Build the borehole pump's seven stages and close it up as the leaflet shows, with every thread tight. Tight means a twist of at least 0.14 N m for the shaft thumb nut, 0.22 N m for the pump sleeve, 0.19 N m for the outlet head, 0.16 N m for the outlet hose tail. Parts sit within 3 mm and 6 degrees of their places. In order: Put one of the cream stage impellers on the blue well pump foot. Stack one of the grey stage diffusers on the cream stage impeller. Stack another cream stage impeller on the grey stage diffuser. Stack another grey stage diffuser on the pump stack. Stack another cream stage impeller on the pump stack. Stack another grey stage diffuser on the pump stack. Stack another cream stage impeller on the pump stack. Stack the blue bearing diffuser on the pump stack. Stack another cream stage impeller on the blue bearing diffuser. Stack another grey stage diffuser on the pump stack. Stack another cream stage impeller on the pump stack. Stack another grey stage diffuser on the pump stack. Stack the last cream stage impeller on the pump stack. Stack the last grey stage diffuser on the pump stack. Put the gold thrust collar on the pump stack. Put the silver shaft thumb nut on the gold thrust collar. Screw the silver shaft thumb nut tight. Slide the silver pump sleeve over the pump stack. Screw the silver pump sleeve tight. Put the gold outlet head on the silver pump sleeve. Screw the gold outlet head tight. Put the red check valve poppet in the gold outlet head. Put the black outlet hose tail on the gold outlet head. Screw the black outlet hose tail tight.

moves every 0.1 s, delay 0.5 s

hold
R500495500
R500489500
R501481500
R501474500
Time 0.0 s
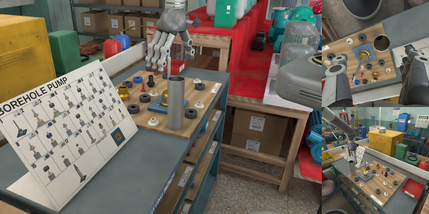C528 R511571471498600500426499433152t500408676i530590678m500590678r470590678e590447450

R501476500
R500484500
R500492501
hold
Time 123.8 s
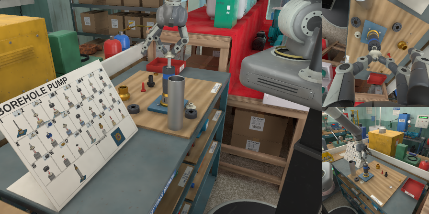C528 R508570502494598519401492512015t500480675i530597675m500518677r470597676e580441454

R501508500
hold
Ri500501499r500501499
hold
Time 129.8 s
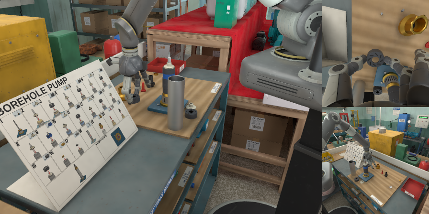C528 R472612493502600504530496595046t500464676i530609669m500534678r470609669e528477445

R531454509
R532455509
R532460509t500510498r500496502e537479502
R531468508r500495502
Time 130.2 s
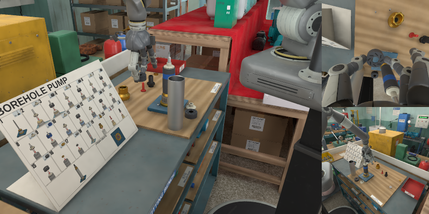C528 R481589495501600504530496595046t500464676i530599674m500534678r470604672e542462444

R528484507
R525498507r500496501
R517507505
R509510503
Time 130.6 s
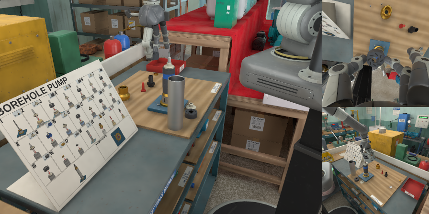C528 R493571498501600504530496595046t500464676i530595676m500534678r470601674e561449445

hold
hold
R500500500
hold
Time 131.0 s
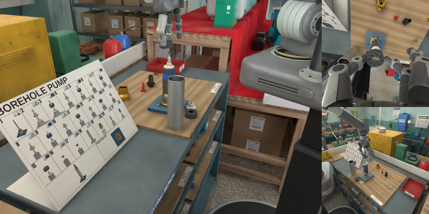C528 R507561502501600504530496595046t500464676i530595676m500534678r470595676e574443447

R500500500
hold
hold
hold
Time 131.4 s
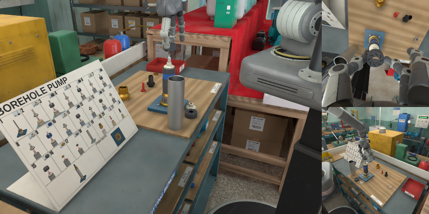C528 R509563502502600504530495595046t500464676i530595676m500534678r470594676e573443447

hold
R500504499
R500509498500500499500
R499518498
R499526499
R500529500
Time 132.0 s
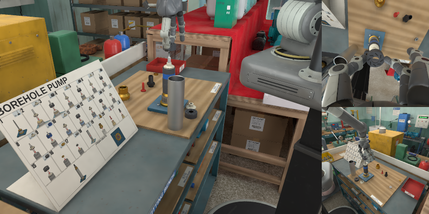C528 R509563502502600504530495595046t500464676i530595676m500534678r470594676e573443447

R501527500
R501520499
R501513500
R500510500
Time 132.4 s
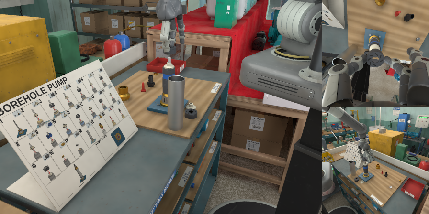C528 R509568502503600504530495595046t500464676i530595676m500534678r470594676e570444447

R500508500
R500504500
hold
hold
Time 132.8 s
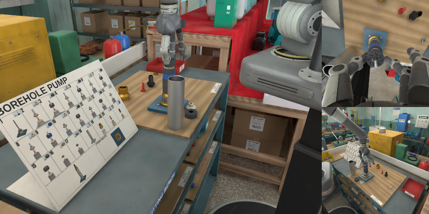C528 R509579502504600504530495595046t500464676i530595676m500534678r470594676e562448447

Rt500505499m500492498
Rt500500501m500499500
Rt500498500m500501500
R501501500t500497500m500502500
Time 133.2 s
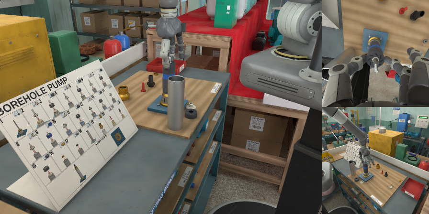C528 R509582502503600504530495595046t500464676i530595676m500533678r470594676e560449447

R501491500t500496499m500503500
R502479501t500493500i500509496m500507500r500509496
R507464506i500517491r500519490
R513455512500501500500t500499500i500517490m500501500r500517490
R522460521500505500500i500516489m500499500r500516490
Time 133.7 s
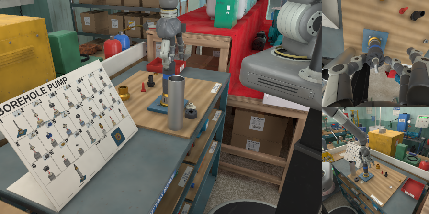C528 R509583502503600504530495595050t500463676i530595676m500535678r470594676e560449447

R529472526500507499500t500503500i500516488m500496500r500515489
R529490524500508499500t500503500i500511492m500496500r500510492
R527509518500508499500t500503500i500506495m500497500r500506495
R523529506501509499500t500505500m500496500e488504499
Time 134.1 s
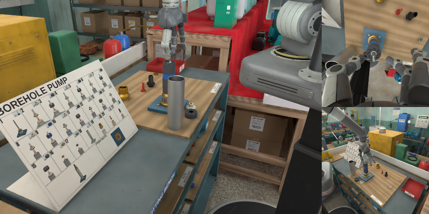C528 R511571503503600504530495595061t500457676i530606670m500541678r470607670e567446447

R518544496501511500500t500503499i500500499m500496499r500499500e477507495
R512550489501511500500t500503500m500497500r500499500e470511496
R508552486501509500500t500505500i500502498m500496500
R506552484501508500500r500502499
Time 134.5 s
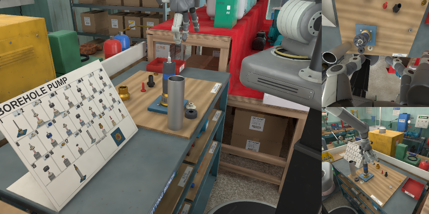C528 R523562513503600504540495591055t500459676i530624658m500538678r470623658e580441451

R505551483501509500500t500505500m500496500
R505551483501509501500t500505500m500496500
R505551484500508501500t500505500m500496500
R504546487500506501500t500504500m500496500
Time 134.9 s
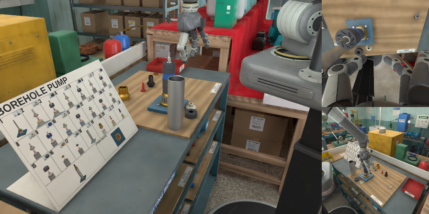C528 R530582511504600504554494584048t500463676i530620661m500534678r470623658e571444450

R502539490t500501500m500499500
R501527494500501501500t500504499i500502498m500494499r500498501
R501516497t500501500i500503497m500499500r500499500
R500508499t500504499i500502498m500494499r500498501
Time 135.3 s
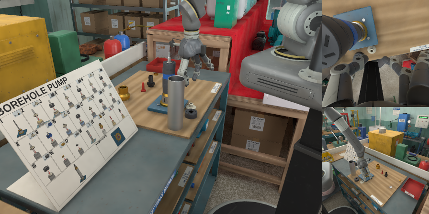C528 R532605503505600504565493576037t500469676i530621660m500529678r470625657e554452452

Rt500501500i500504496m500499500r500502499
Rt500504499i500502498m500494498r500498502
R500500500t500499501i500503497m500503501r500501499
Ri500503497r500501499
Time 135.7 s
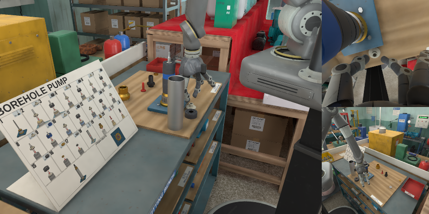C528 R533620500505600504568493573029t500472675i530620661m500525677r470623658e544461459

Ri500503497
Ri500503497
hold
hold
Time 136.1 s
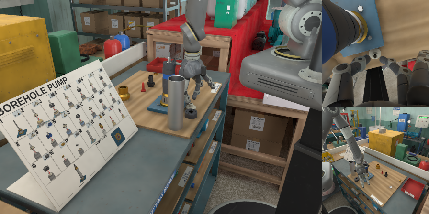C528 R533621500505600504568494573023t500475675i530619662m500521676r470623659e543462461

R500503500
R500507500
R501511500i500506495
R501512500
R500509500
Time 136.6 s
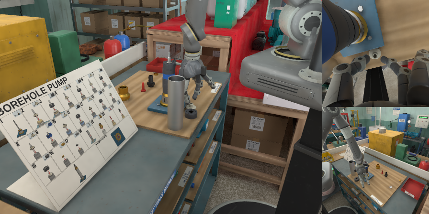C528 R533621500505600504568494573029t500473676i530616665m500525678r470625657e543462462

R500505500i500505496
R500502500i500505496
R500501501i500505496
Ri500504496
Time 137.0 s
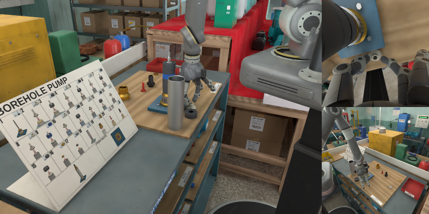C528 R533625500505600504568494573029t500473676i530617664m500525678r470625657e541464464

R500500500
Ri500503497
hold
Ri500505496
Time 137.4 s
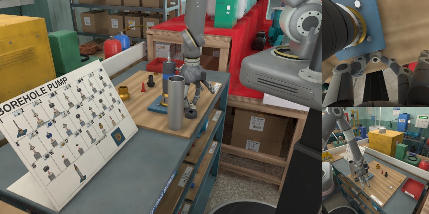C528 R533627500505600504568494573029t500473676i530621660m500525678r470625657e540466467

hold
Rt500504500i500502498m500496500
Rt500505500
Rt500505500m500495500
Rt500505500m500495500
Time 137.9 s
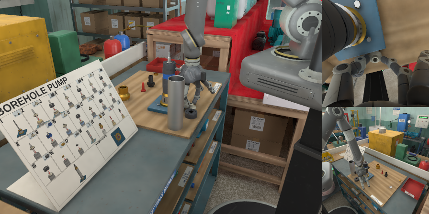C528 R533627500505600504568494573029t500473676i530622660m500525678r470625657e540466467

Rt500505500m500501500
Rt500505500m500501500
R501501500t500501499m500497499
Rt500503499i500497502m500492498r500497502
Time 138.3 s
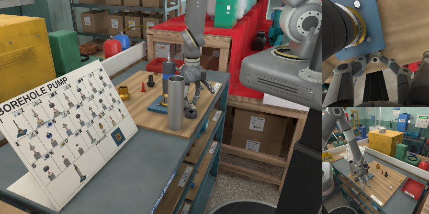C528 R533627500505600504568494573024t500476676i530625657m500522678r470625657e540466467

Rt500504498i500493506m500490497r500493506
Ri500493506r500493506
Ri500492506r500494505
Ri500492506r500492506
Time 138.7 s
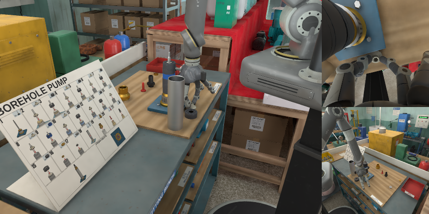C528 R533627500505600504568494573019t500480676i530625657m500522678r470625657e540466467

Ri500493505r500492506
R500499500i500494504r500493505
R500491500i500495503r500495503
R500479500i500496502
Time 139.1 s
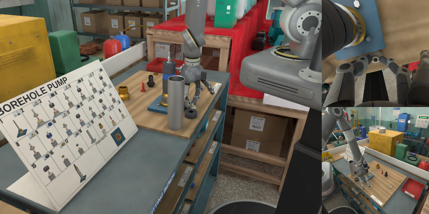C528 R534627500505600504568494573017t500480676i530619661m500520678r470619661e540466467

R501463502t500505498i500495503m500492498r500495503
R500451504i500492504r500493504
R499447510500501499500i500492504r500492504
R498447517500503499500i500493504r500494503
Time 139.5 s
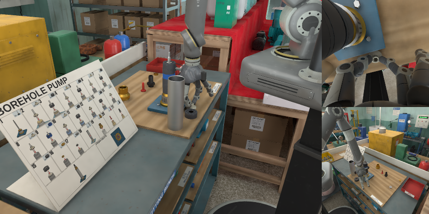C528 R534627500505600504568494573016t500480676i530610668m500519677r470610668e540465467

R498449524500504499500r500495502
R498451529500505499500
R497452531500506499500r500498501
R496452532500506499500
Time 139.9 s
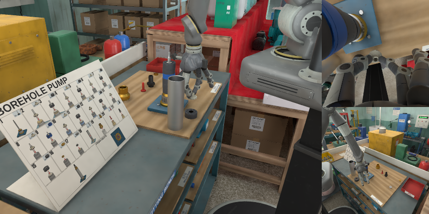C528 R534612501504600504568494573015t500480676i530604672m500519678r470604672e549456456

R495452531500505499500
R495452529500506499500
R491452524500508499500e505498499
R487454517500508499500e501499497
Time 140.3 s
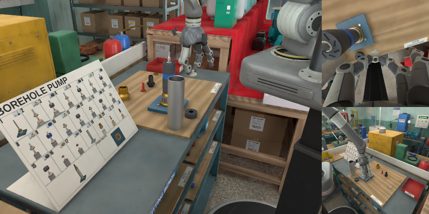C528 R533589510504600504572494569015t500480676i530597675m500519678r470597675e563448450

R481464502500507499500
R477476486500507500500
R474490469500506500500
R473502458500506500500
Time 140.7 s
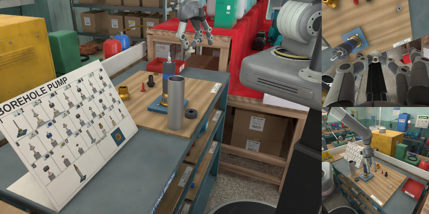C528 R531568523505600503578494562015t500480676i530597675m500519678r470597675e570444451

R474510458500506500500
R478514463500505500500
R484517473500503500500
R489518482
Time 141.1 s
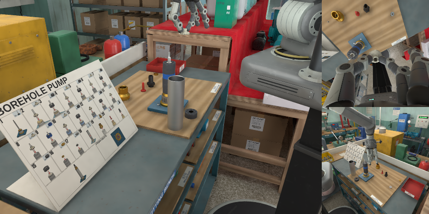C528 R525553526506600503584494554015t500480676i530597675m500519678r470597675e572443449

R494518490
R498515496
R500508500
hold
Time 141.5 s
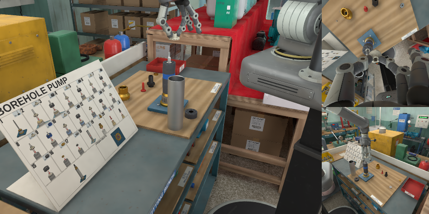C528 R512555507506600503589493545015t500480676i530597675m500519678r470597675e571444442

hold
hold
hold
R500500500
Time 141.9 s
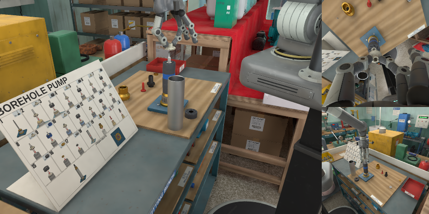C528 R509562501506600503590493544015t500480676i530597676m500519678r470597675e567446439

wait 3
R499503499500501499500
R498507499500503498500
R498509499
R500510500
R501511500
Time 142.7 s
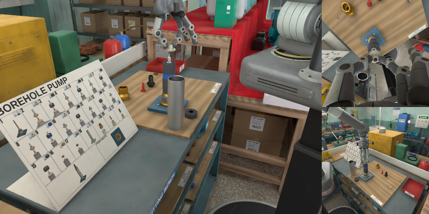C528 R509563501506600502590494544015t500480676i530597675m500519678r470597675e566446439

R500511500
R499511500
R500510500
R501510500
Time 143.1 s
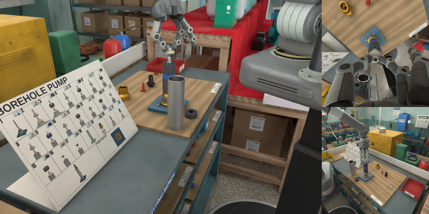C528 R508566501508600502591492542015t500480676i530597675m500519678r470597675e563448438

R500511499
R500510500
R500508500
hold
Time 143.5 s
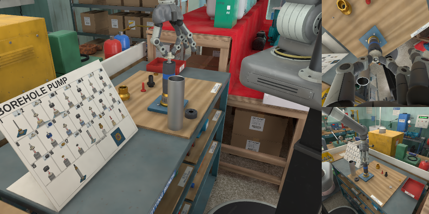C528 R508571501508600502591492542015t500481675i530597675m500519678r470597675e560450438

R500502499
hold
hold
Rt500502500m500496499
